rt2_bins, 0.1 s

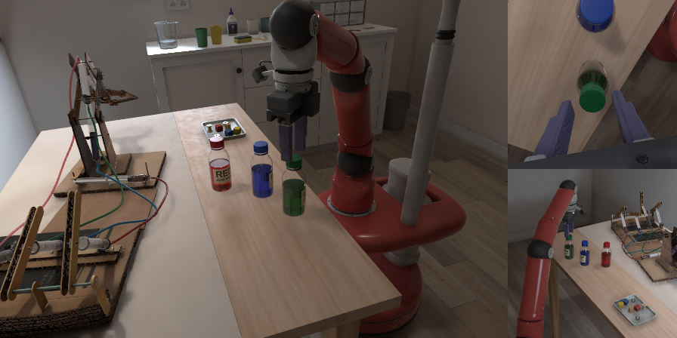R 421 343 144, 0 0 -100, -77 -64 0, 43. Camera 657 916 443, -23 -85 -48, -96 29 -5

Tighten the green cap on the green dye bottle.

0 128 128 126 128 128 128 213
